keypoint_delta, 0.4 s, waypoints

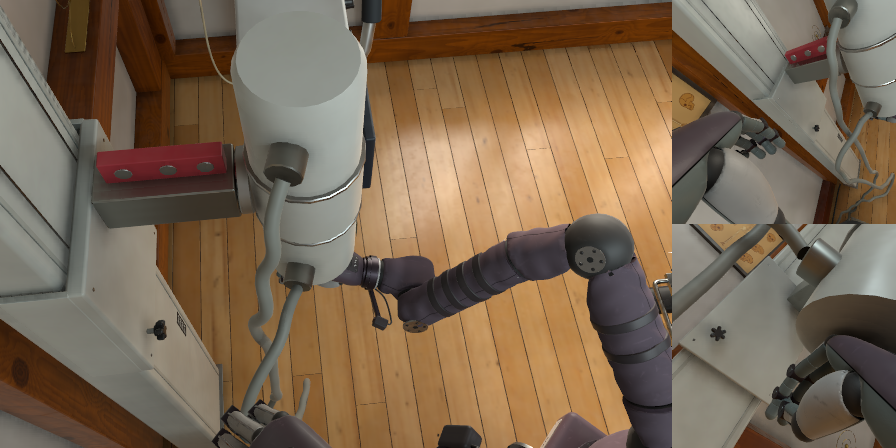R -92 1140 476, -89 45 7, -45 -89 3, 0, tips 14 57 133, 21 39 138, 4 41 139, -12 46 136, -27 49 121. L -23 652 73, 0 100 0, 78 0 -63, 114, tips 15 24 137, 21 -109 141, 4 -109 140, -13 -110 136, -28 -111 118. Camera 2114, 1 89 46, 100 -1 0

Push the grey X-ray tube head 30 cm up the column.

R492529490490477517493476508t501482507i500506502m500505501r500501500 L501500500500500500500499500
